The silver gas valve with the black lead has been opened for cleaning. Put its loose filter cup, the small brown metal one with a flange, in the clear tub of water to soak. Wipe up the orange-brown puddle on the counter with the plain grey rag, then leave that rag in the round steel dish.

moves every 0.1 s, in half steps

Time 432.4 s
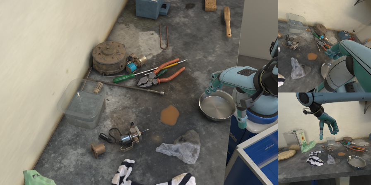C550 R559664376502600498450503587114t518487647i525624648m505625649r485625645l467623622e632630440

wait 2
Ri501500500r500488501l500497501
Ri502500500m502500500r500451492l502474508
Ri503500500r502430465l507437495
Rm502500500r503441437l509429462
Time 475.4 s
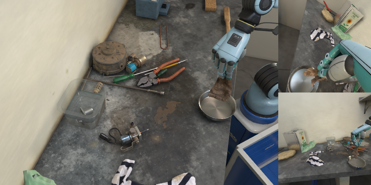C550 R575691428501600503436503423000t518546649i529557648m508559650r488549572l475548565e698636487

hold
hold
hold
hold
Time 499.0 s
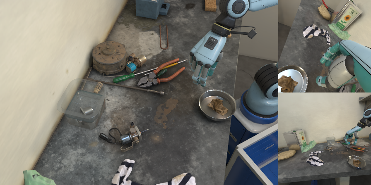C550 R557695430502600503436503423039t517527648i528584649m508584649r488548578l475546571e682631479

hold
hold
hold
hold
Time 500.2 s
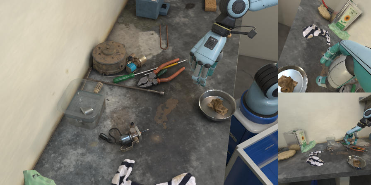C550 R557695430501600503436503423039t517527648i528584649m508584649r488548578l475546571e682631479

hold
hold
hold
hold
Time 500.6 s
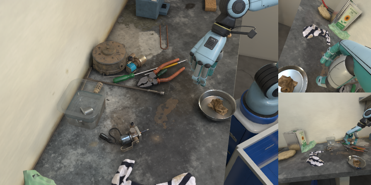C550 R557695430501600503436503423039t517527648i528584649m508584649r488548578l475546571e682631479

done
